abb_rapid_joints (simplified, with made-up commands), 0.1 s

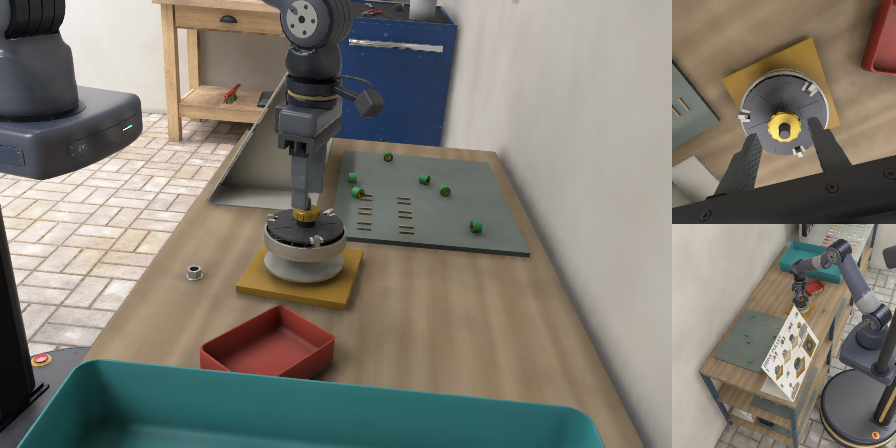R joints 10 51 75 0 55 -9, 571 -90 130, -1 0 -100, -2 -100 0, 50. Torso joints 587. Base. Camera 796 -797 445, -22 87 -44, 96 28 7
MoveAbsJ [10.0,51.0,74.8,0.0,54.5,-8.7], v10, fine, tool0;
g_MoveTo 50.4;
Set_torso [587.1];
Set_base [0.0,0.0,0.0];

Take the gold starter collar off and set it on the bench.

MoveAbsJ [10.1,52.9,75.0,0.0,52.2,-8.8], v150, fine, tool0;
